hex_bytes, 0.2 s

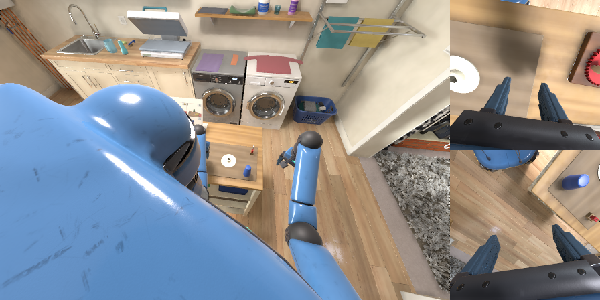R 303 648 330, 0 100 0, -67 0 74, 94. L -138 796 503, -1 100 0, -98 -1 19, 50. Base. Camera 886, 0 83 56, 100 0 0

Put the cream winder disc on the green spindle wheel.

80080080080080080000077A5CF88B800800800779800800800
